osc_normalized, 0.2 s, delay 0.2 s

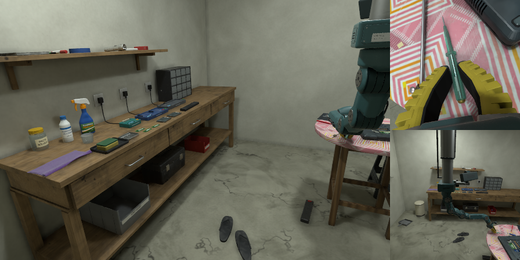R 615 -15 13, 61 -16 -78, -26 -97 0, 11. Base. Camera -1019 182 574, 83 45 -33, 46 -89 -5

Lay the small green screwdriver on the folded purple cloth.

[-0.004, -0.001, 0.031, 0.000, 0.000, 0.000, 0.92, 0.000, 0.000, 0.000]
